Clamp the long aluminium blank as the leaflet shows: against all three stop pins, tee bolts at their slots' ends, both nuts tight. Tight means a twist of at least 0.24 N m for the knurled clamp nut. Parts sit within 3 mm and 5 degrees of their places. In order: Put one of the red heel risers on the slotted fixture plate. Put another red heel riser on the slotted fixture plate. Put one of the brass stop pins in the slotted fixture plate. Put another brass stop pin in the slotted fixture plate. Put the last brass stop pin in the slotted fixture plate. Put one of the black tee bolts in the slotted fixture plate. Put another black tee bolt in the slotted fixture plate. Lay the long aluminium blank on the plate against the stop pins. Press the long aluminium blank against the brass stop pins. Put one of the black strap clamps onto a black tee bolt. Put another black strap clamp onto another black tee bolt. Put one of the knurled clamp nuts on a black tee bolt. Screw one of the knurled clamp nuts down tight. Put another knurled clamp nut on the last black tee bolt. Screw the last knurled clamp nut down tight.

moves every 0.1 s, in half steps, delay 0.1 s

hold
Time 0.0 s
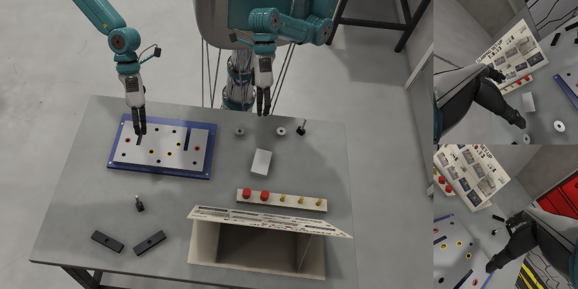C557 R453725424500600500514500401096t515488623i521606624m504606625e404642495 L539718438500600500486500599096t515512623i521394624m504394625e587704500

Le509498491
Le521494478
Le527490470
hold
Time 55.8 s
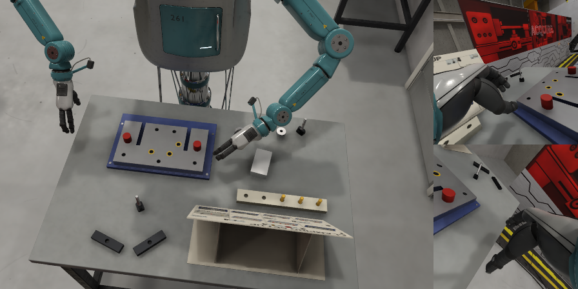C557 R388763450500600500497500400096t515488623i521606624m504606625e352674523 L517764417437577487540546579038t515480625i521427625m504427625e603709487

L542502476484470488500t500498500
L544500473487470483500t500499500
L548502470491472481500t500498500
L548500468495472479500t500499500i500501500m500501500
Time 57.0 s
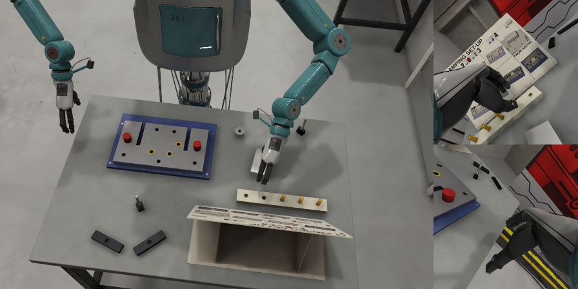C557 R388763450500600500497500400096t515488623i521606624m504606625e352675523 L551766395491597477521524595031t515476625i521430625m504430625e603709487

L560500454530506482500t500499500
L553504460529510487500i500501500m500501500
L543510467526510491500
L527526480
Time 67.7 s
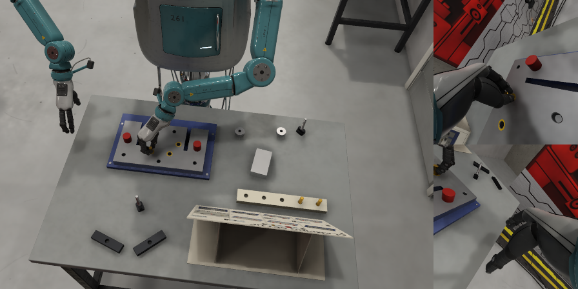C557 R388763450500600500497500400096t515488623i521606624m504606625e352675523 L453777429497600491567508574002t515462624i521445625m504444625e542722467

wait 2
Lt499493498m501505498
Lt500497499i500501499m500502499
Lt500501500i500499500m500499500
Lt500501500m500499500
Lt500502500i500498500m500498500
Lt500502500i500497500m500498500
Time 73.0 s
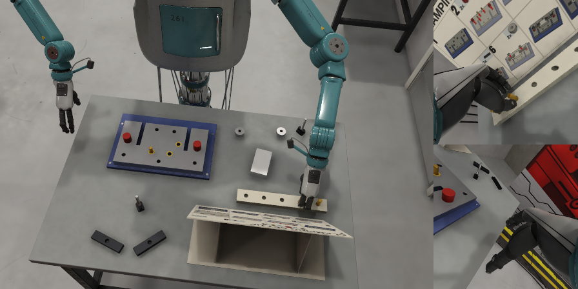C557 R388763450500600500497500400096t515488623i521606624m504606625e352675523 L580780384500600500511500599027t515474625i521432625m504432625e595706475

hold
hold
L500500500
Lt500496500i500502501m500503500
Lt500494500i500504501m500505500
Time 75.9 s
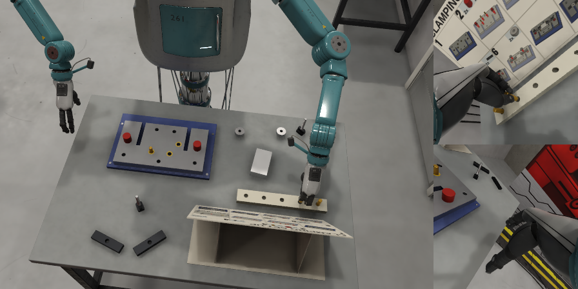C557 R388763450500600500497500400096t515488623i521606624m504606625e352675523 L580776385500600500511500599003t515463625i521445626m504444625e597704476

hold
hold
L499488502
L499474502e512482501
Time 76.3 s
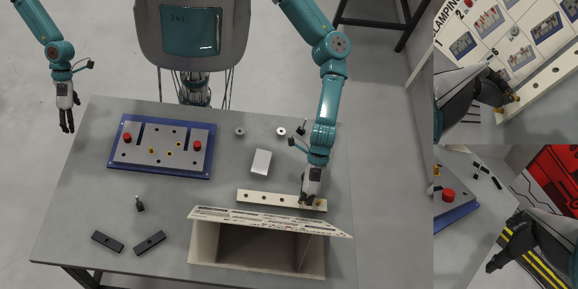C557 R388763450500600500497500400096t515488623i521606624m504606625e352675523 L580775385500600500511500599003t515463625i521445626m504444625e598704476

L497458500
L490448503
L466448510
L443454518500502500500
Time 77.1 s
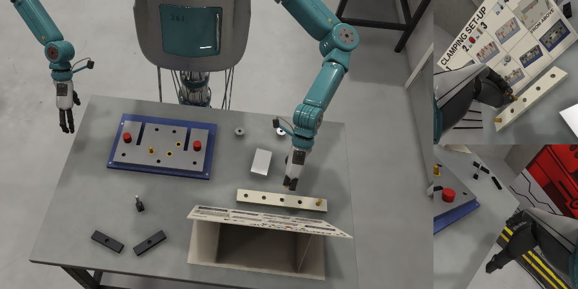C557 R388763450500600500497500400096t515488623i521606624m504606625e352675523 L561760392501600500519500598003t515463625i521445626m504444625e602699478

L418500532500514500500
L417502534500512500500e488508489
L415502533500512500500
L416502531500512500500
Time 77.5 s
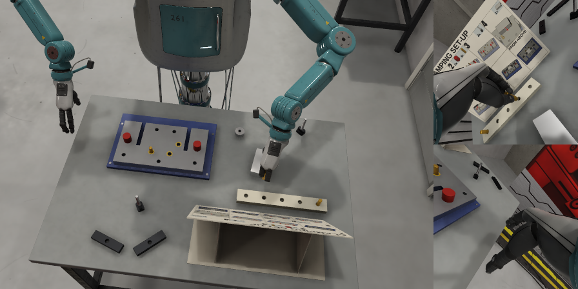C557 R388763450500600500497500400096t515488623i521606624m504606625e352674523 L541760400501600499529500596003t515463625i521445625m504444625e599702476

L416502531500512500500t501490496i500507498
L417500530500512500500
L417498530502510501500
L419498531502510501500
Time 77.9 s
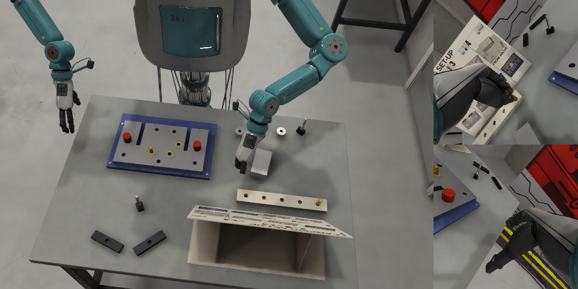C557 R388763450500600500497500400096t515488623i521606624m504606625e352674523 L526760405501600500536500593002t515462624i522446626m504444625e593706472

L418500532500512500500
L416502531500512500500e459514478
L416500531500512500500
L416498531500512500500
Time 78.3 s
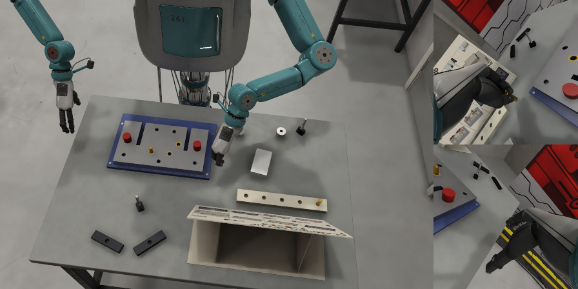C557 R388763450500600500497500400096t515488623i521606624m504606625e352674523 L508760412501600500544500590002t514462624i522446626m504444625e584709468

L418498532498512499500
L420498533498510499500
L420498533499510502500
L421500532499512502500e446506483
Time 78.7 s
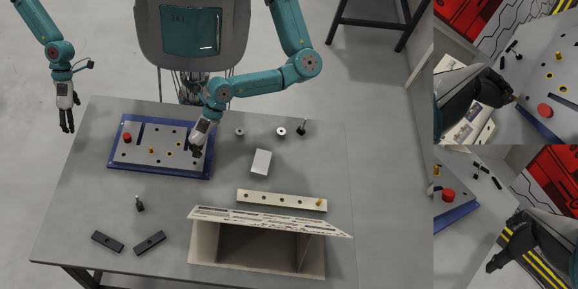C557 R388763450500600500497500400096t515488623i521606624m504606625e352674523 L491760419501600499551501586002t514462624i522446626m504444625e573713464

L421502532500514500500
L419504531500514500500
L426514528500512500500
L438526525
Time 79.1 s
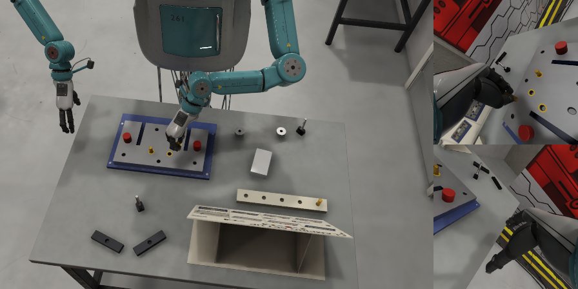C557 R388763450500600500497500400096t515488623i521606624m504606625e352675523 L473762426501600499559500580002t514462624i522446626m504444625e560714462

L462538515
L484544508
L496538502t502491498m501504499
L500528500500502500500
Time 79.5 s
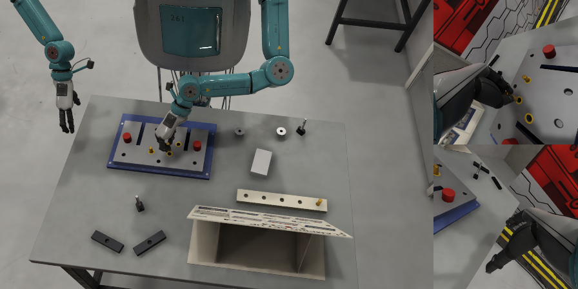C557 R388763450500600500497500400096t515488623i521606624m504606625e352675523 L469770427501600499560501580002t515462624i522446626m504444625e555719464

L501514498
hold
hold
L500500500
hold
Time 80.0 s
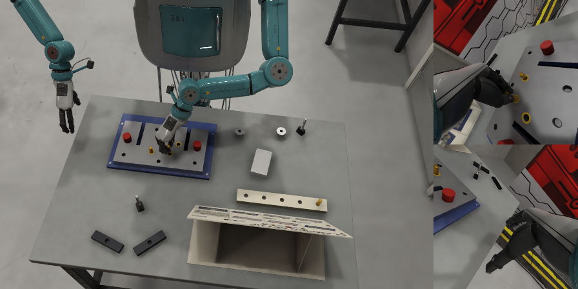C557 R388763450500600500497500400096t515488623i521606624m504606625e352675523 L469772427501600498560500580002t515462625i522446626m505444626e555719464

L500500500499500502500
hold
L501500498496500502500
L500500500495500504500
L502502501492500504500t503490497m500505498
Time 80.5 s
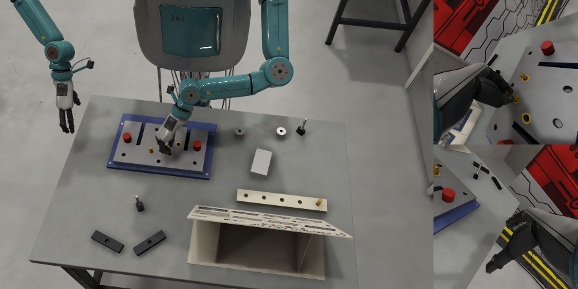C557 R388763450500600500497500400096t515488623i521606624m504606625e352675523 L469772427500600496560503580002t515462625i522446626m505444626e556720465

L502502501492500504500
L502506501
L501510498
L501512498
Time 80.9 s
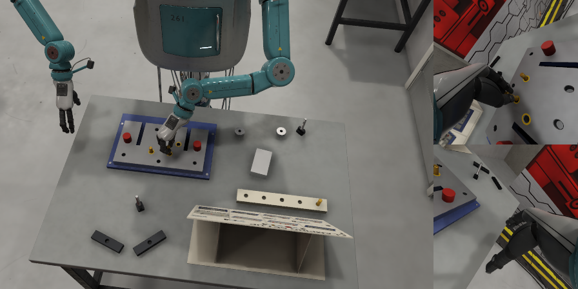C557 R388763450500600500497500400096t515488623i521606624m504606625e352675523 L469773427497600493560507580002t516462625i522446626m504444626e557721466

L500512500
L499512502e500500500
L500510500
L500508500
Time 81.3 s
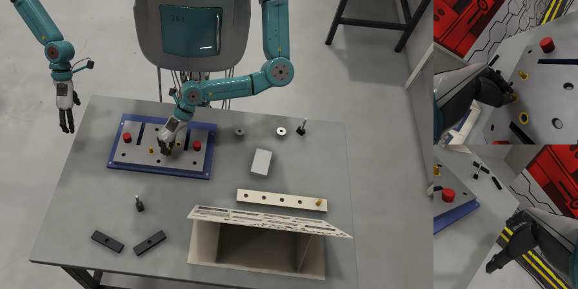C557 R388763450500600500497500400096t515488623i521606624m504606625e352675523 L469775427498600493560507580002t516462625i522446626m504444626e557721467

L502510501
L500508500
L500506500
L500504500
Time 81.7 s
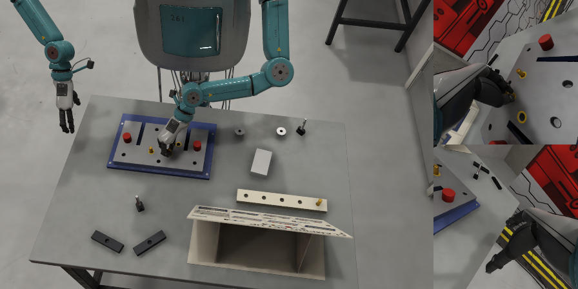C557 R388763450500600500497500400096t515488623i521606624m504606625e352674523 L469777427498600493560507580002t516462625i522446626m504444625e557722467

L500504500
hold
hold
Lt501495499i499503499m500502499
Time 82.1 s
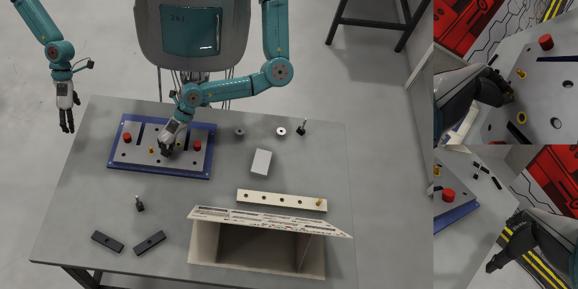C557 R388763450500600500497500400096t515488623i521606624m504606625e352675523 L469777427497600492560508580003t516463625i522445626m504444626e557722467

Lt500499500i500500501m500501500
Lt500501500i500499500m500499500
Lt500502500i500499499m500498500
Lt500502500i500498499m500497500
L500502500t500502500i500497500m500497500
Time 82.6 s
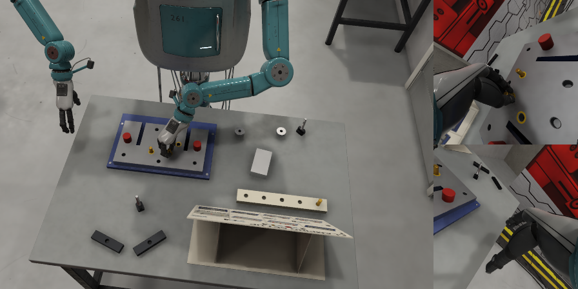C557 R388763450500600500497500400096t515488623i521606624m504606625e352675523 L469778427498600493560507580008t516465625i522443626m504441626e557722467

Lt500507500i500490500m500492500
Lt500509500i500489500m500490500
L500500500i499492500m500493500
hold
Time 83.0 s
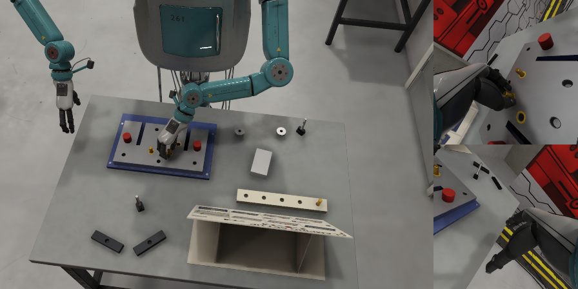C557 R388763450500600500497500400096t515488623i521606624m504606625e352674523 L469778427498600493560507580026t515473625i521433626m504432626e556722467

hold
hold
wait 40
L500488500
L500474500
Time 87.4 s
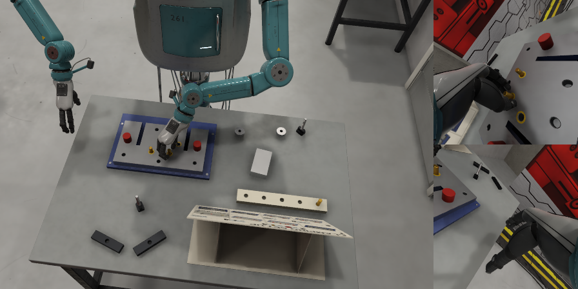C557 R388763450500600500497500400096t515488623i521606624m504606625e352675523 L469777427498600493560507580027t515474625i521432626m504432626e557722467

L504458498
L513450495
L538452488500498500500
L563460477500494500500e557472492
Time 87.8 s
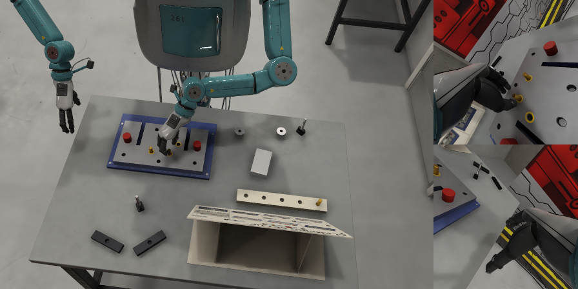C557 R388763450500600500497500400096t515488623i521606624m504606625e352674523 L473767426497600492560508580027t515474625i521432626m504432626e561719465

L581478472503488500500
L586490468503484500500
L588500470503482500500
L587502471503484500500
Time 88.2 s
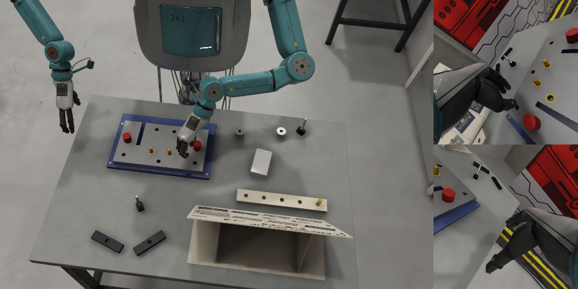C557 R388763450500600500497500400096t515488623i521606624m504606625e352674523 L491764419498600494551506586027t515474625i521432626m504432626e574715467

L586500468503486500500
L585500467500488500500e554476514
L585500467500488500500
L585500470503486500500
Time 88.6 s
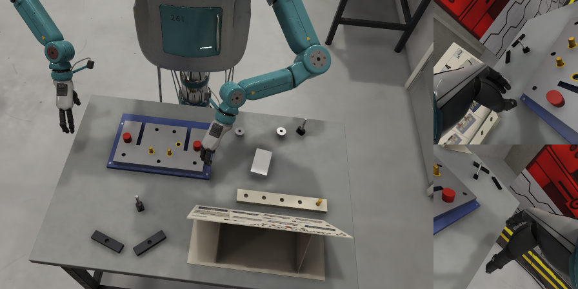C557 R388763450500600500497500400096t515488623i521606624m504606625e352674523 L509764413499600494542506590027t515474625i521432626m504432626e586711470

L585500470503486500500
L587500471503488500500
L585498470500488500500
L586498468500486500500
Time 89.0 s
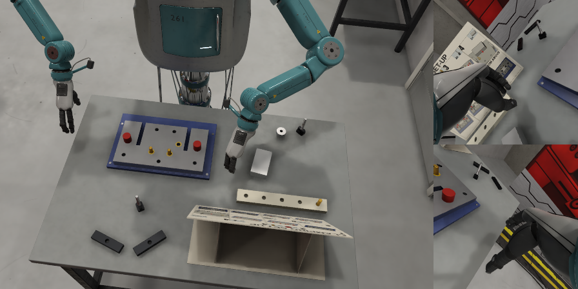C557 R388763450500600500497500400096t515488623i521606624m504606625e352674523 L527764407499600496533504594027t515474625i521432626m504432626e595707475

L588500470501486498500
L589500468503486500500e530474514
L589500468503486500500
L589500468502488501500
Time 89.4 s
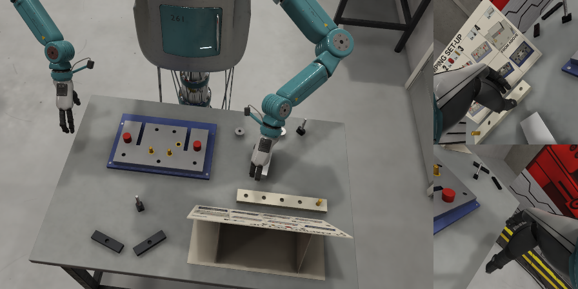C557 R388763450500600500497500400096t515488623i521606624m504606625e352674523 L546764400500600497524503597027t515474625i521432626m504432626e601702478

L589500468500488500500
L589500468501486498500
L588500470501486498500
L588500470500486500500
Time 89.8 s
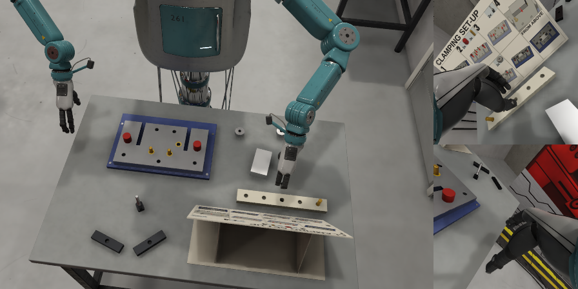C557 R388763450500600500497500400096t515488623i521606624m504606625e352674523 L565764393500600498514502599027t515474625i521432626m504432626e604699480

L586502468502486501500
L586504468503484500500
L586508468501484498500e494492488
L583516470501484498500
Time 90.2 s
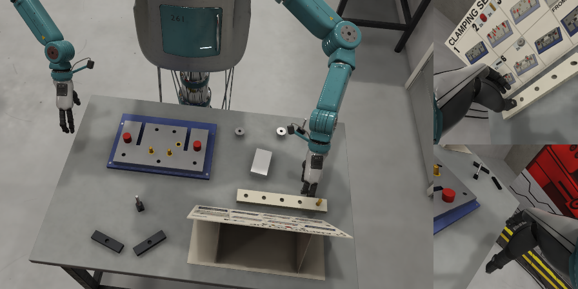C557 R388763450500600500497500400096t515488623i521606624m504606625e352674523 L586765386500600500502500600027t515474625i521432626m504432626e604698479

L569532476
L550548482
L527554490
L510552497
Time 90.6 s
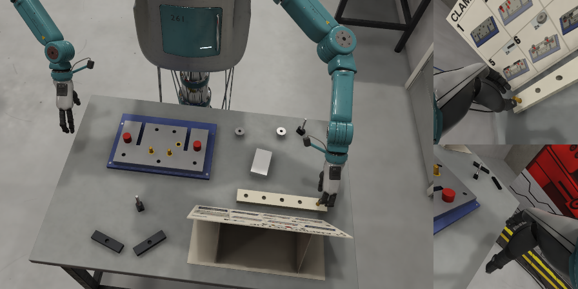C557 R388763450500600500497500400096t515488623i521606624m504606625e352675523 L595775383500600500499500600027t515474625i521432626m504432626e598701475

L502542501
L499530502
L500516500
hold
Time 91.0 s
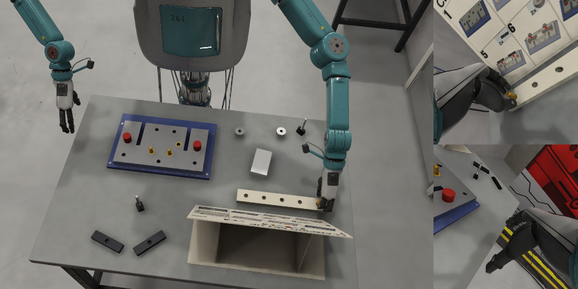C557 R388763450500600500497500400096t515488623i521606624m504606625e352675523 L595781383500600500499500600027t515474625i521432626m504432626e595705474

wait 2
L498500499
L497500498
L495498497
L497498498
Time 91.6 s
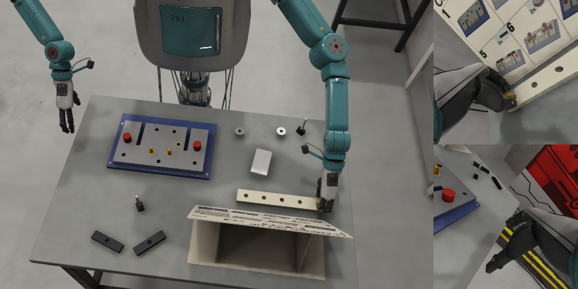C557 R388763450500600500497500400096t515488623i521606624m504606625e352674523 L595780383500600500499500600027t515474625i521432626m504432626e595705473

hold
hold
Lt500494500i500505500m500504500
Lt500492500i500507500m500506500
Lt500492499i500507499m500506499
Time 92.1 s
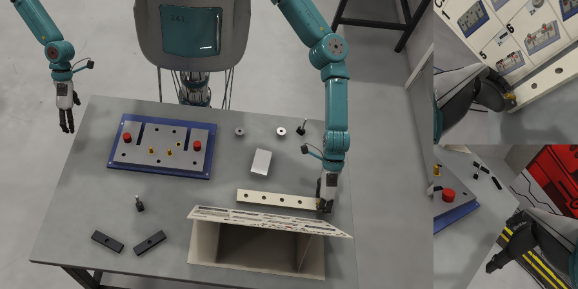C557 R388763450500600500497500400096t515488623i521606624m504606625e352674523 L594780383500600500499500600022t515471625i521435626m504434626e594705473

Lt500493499i500507499m500506499
Lt500495500i500506500m500506500
Lt500496500
Li500505500m500505500
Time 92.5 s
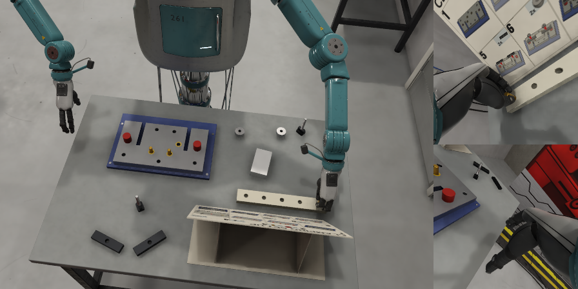C557 R388763450500600500497500400096t515488623i521606624m504606625e352674523 L594780383500600500499500600006t516464625i521443626m504442626e594705473

Lt500499500i500505500m500501500
Lt500494498i500503499m500502499
Lt500491497i500503498
Lt500493497i500502498
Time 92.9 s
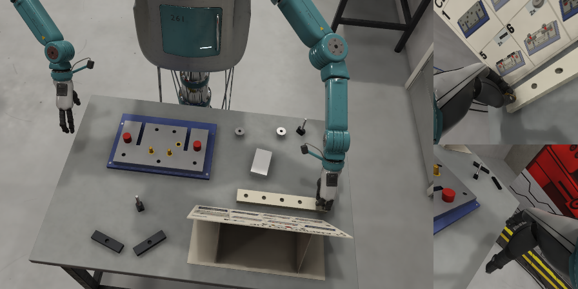C557 R388763450500600500497500400096t515488623i521606624m504606625e352675523 L594780383500600500499500600003t515463625i521446626m504443626e595705473

Lt500494498m501504498
Lt500495499i499503499
L498500499
hold
